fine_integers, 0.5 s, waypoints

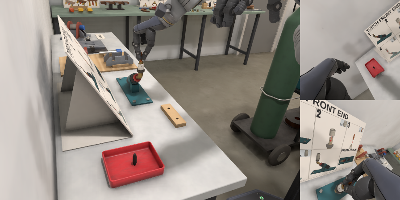R 587 -328 175, 7 -7 -100, 65 -76 10, 0, tips 15 40 124, 24 50 125, 6 54 125, -10 43 56, -22 42 51. L 520 32 360, 0 0 -100, -100 0 0, 96, tips 15 12 123, 21 -106 124, 4 -106 125, -13 -107 122, -28 -104 102. Base. Camera 812 355 421, -31 -81 -50, -94 33 5
58716,-32802,17452,28640,10580,588,0,1524,3974,12428,2425,4976,12545,564,5426,12476,-1004,4306,5605,-2167,4155,5105,51993,3176,35980,-22216,22212,54,9600,1505,1200,12308,2110,-10566,12423,400,-10620,12530,-1254,-10689,12155,-2815,-10437,10222,0,0,0

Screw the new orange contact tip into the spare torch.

58768,-32920,17462,30144,5169,231,0,1703,5035,12081,2242,4482,12359,561,5030,12278,-1017,4334,5592,-2094,4073,5161,51982,3152,35956,-22217,22221,49,9600,1505,1200,12308,2110,-10566,12423,401,-10620,12530,-1254,-10689,12155,-2815,-10437,10222,-4,-1,-2
